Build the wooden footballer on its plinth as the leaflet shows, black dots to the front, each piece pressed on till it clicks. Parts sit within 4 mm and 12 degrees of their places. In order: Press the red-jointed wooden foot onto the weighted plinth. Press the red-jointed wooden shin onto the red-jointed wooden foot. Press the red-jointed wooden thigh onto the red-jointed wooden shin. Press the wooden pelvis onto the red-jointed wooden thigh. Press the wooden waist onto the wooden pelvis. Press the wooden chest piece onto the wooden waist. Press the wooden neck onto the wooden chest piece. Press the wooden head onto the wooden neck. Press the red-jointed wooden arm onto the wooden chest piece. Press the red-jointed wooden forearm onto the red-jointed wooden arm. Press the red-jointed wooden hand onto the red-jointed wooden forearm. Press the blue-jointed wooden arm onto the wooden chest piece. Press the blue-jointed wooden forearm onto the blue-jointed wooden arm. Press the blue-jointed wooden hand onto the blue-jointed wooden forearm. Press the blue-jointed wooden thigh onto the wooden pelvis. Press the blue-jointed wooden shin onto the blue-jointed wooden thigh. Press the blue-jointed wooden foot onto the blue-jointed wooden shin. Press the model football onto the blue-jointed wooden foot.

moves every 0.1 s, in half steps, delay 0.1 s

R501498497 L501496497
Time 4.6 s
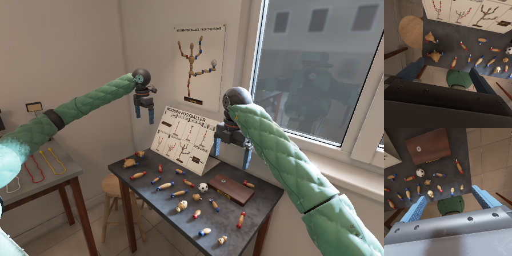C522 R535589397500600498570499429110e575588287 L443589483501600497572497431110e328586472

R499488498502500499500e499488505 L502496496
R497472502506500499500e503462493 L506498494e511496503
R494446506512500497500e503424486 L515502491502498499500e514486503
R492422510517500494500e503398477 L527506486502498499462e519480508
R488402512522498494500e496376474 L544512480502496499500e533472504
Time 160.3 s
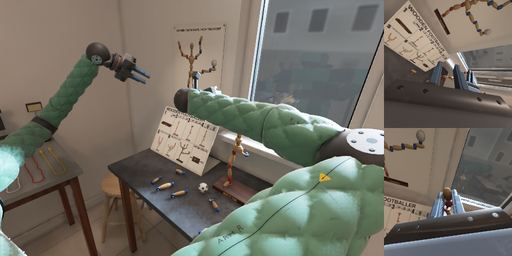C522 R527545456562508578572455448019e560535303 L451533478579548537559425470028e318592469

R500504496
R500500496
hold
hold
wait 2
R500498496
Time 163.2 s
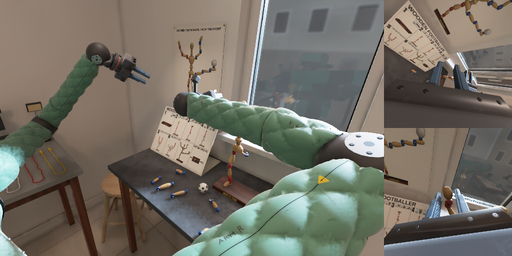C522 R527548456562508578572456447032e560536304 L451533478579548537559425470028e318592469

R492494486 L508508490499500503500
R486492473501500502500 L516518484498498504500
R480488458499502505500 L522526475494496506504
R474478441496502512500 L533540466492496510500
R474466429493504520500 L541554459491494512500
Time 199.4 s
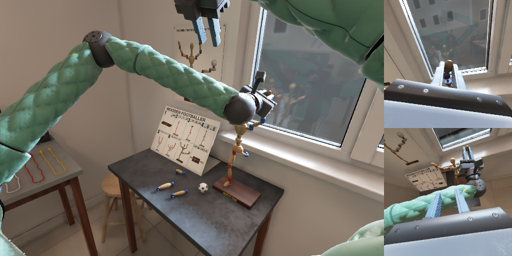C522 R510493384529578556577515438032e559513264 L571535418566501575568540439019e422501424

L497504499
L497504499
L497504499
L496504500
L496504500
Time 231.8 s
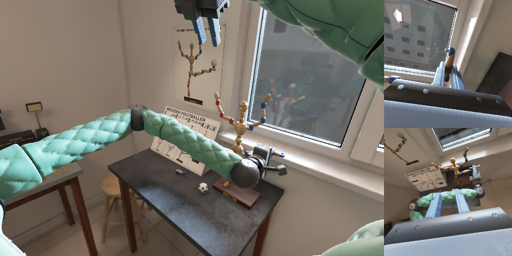C522 R510493384529578556577515438032e558513264 L582590410568508573495600493016e441569444

L505502509505502492500
L508504509505502490500
L506502510505502490500
L503500505
hold
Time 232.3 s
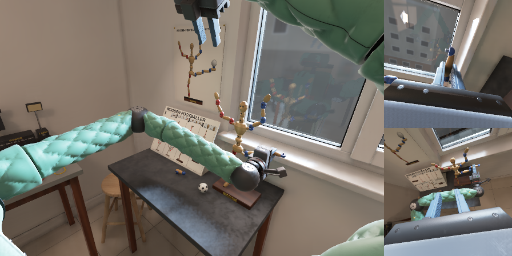C522 R510493384529578556577515438032e558513264 L584591412569501573502600497016e442571444

L497496499
hold
hold
L493492497
L491488493499500503500
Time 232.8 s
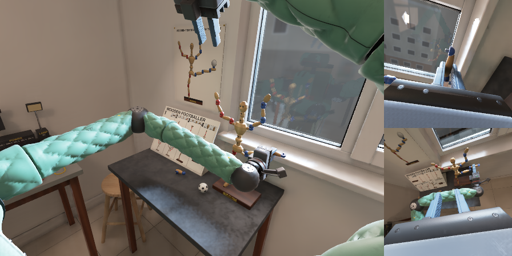C522 R510493384529578556577515438032e558513264 L584591412569501572502600497016e442571444

L487488489498498504500e506492494
L484492489498498504500e506494494
L488494491e505504497
hold
hold
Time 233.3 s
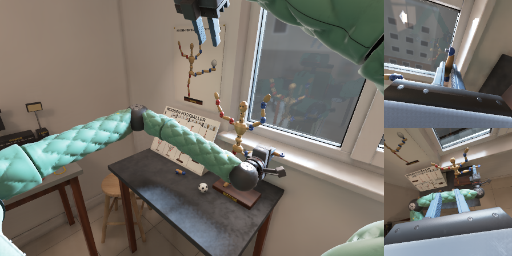C522 R510493384530578556577515438032e558514264 L582589409568503573499600496016e441569444

hold
hold
hold
L496498505498500497500
L492500510495498496500
L493500509495498496500
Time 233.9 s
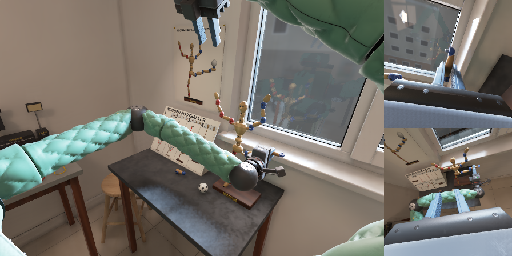C522 R510493384529578556577515438032e558513264 L581590410568504573501600495016e441569445

hold
L497496499
hold
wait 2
L497498502
L498498504
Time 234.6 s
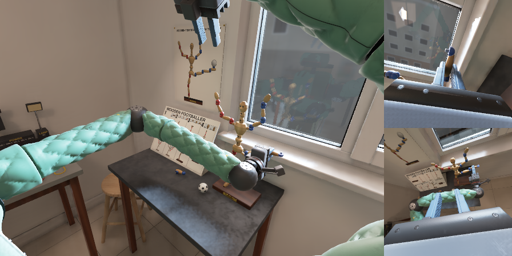C522 R510493384529578556577515438032e558513264 L581590411568504573502600493016e441570445

L499500503
L498502501
L498504501
L497504502
hold
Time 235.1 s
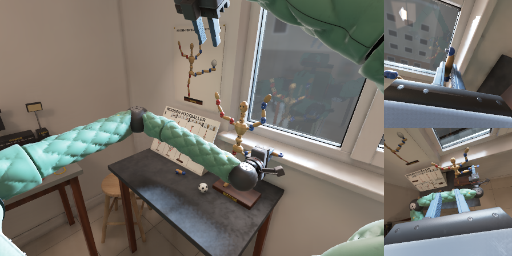C522 R510493384529578556577515438032e558513264 L581591411568504573502600493016e441571445

L496502500
hold
hold
hold
L497496502
L497492502
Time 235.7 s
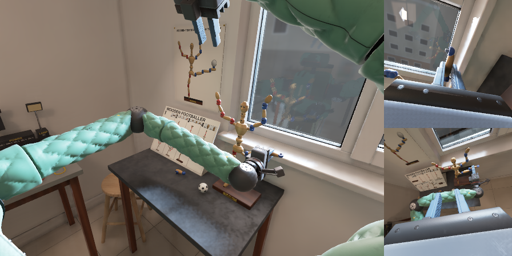C522 R510493384529578556577515438032e558513264 L581591411568503573502600493016e441571445

L495488503
L497484502501502497500
L497486502
hold
L497496499
